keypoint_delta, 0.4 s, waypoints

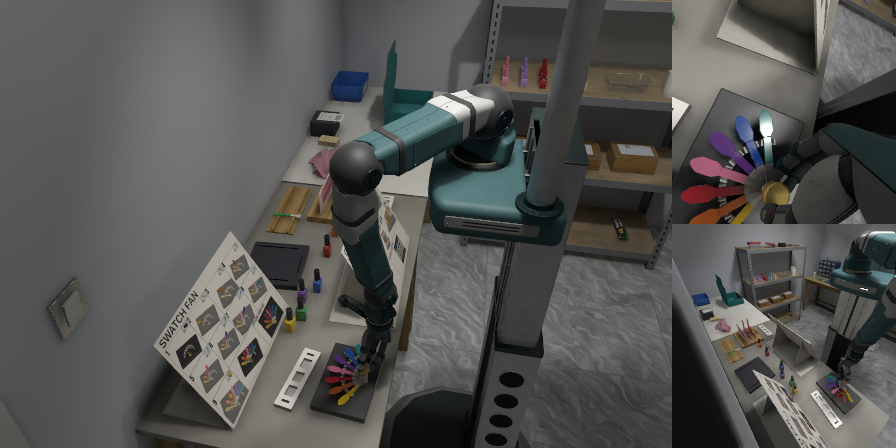R 43 1110 890, -39 80 -46, 51 60 61, 20, tips 15 29 124, 25 64 126, 6 65 126. Base. Camera 1193, -2 60 80, 100 3 0

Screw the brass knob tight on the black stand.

R461493517588486440560516495t500488501i499515499m500515499
